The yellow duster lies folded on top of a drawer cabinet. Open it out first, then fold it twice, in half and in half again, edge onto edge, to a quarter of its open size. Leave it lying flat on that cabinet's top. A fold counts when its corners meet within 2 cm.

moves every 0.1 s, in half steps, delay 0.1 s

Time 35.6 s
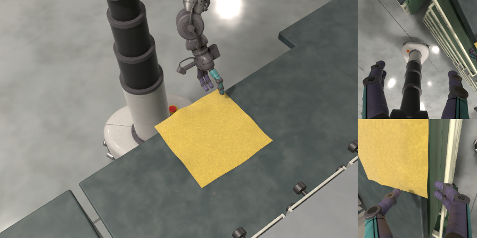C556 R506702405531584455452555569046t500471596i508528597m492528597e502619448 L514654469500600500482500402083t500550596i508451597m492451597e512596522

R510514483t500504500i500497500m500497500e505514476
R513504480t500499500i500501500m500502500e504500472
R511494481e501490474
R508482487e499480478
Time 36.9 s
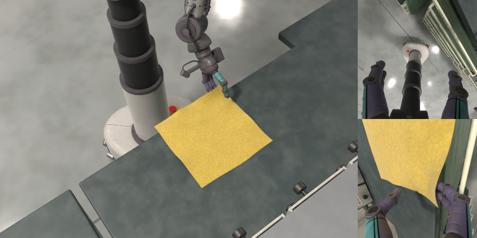C556 R509698400533581451454559567044t500472596i508527597m492528597e502612440 L514653469500600500482500402083t500550596i508451597m492451597e512596522

R497502504504500503500i500495500m500495500
R497504504t500505500i500495500m500495500
R498504502504500503500t500505500i500495500m500495500
R498502502504500503500t500505500i500495500m500495500
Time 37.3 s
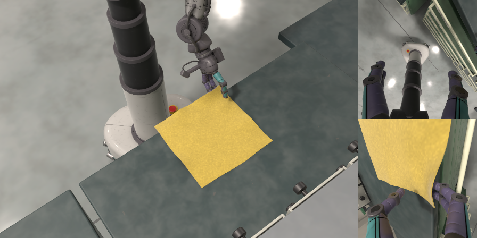C556 R509699401531583453453556568033t500478596i508522597m492522597e502612439 L514653469500600500482500402083t500550596i508451597m492451597e512596522

R500502502504500503500t500505500i500495500m500495500
R497502504504500503500t500505500i500495500m500495500
R497502504504500503500t500505500i500495500m500495500
R497502504504500503500t500505500i500495500m500495500
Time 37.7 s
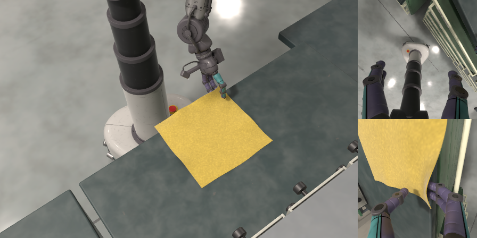C556 R508700401530585455452553570022t500483596i508517597m492517597e502611438 L514653469500600500482500402083t500550596i508451597m492451597e512596522

R498504502504500503500t500505500i500495500m500495500
R498504502504500503500t500505500i500495500m500495500
R497502504506500503500t500505500i500495500m500495500
R497502504t500505500i500495500m500495500
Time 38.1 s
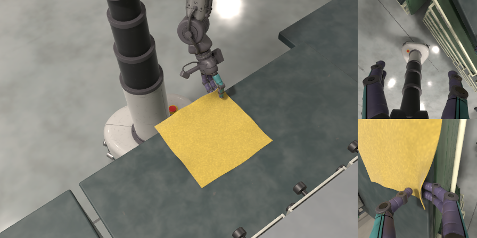C556 R508701402528586458451550571011t500489596i508511597m492511597e501611436 L514653469500600500482500402083t500550596i508451597m492451597e512596522

R498502502504500503500t500505500i500495500m500495500
R498502502504500503500t500505500i500495500m500495500
Rt500505500i500495500m500495500
Rt500505500i500495500m500495500
